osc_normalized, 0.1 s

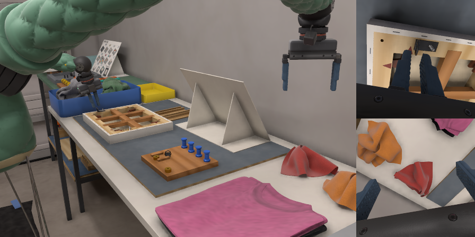R 734 -624 322, 0 0 -100, -63 78 0, 110. L 645 470 90, 20 -4 -98, 96 -18 21, 14. Base. Camera -107 -1094 530, 60 74 -30, 76 -64 -4

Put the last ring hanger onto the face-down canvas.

[0.002, -0.001, -0.002, 0.000, 0.000, 0.000, -1.00, -0.020, -0.162, 0.027, 0.007, 0.024, -0.128, 0.74, 0.000, 0.000, 0.000]
